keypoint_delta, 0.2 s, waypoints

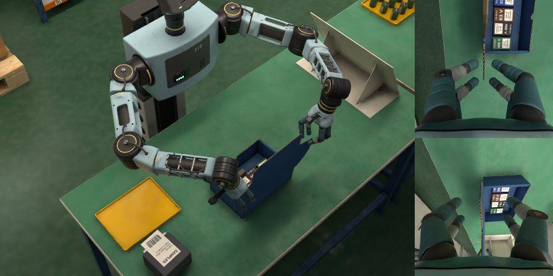R 78 1468 893, 20 95 24, -66 -5 75, 76, tips 18 -45 131, 19 47 132, -19 46 131, -19 -46 131. L 334 1466 1116, -27 95 -17, -66 -6 75, 20, tips 19 20 130, 19 -16 129, -19 -17 129, -19 18 129. Base. Camera 2500, -1 80 61, 100 1 0

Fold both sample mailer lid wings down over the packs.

R504520505489498514514500485t500511500i500490500m500488500r500511500 L494520497497499505505500496t500503501i500493502m500494502r500505502 B500500500
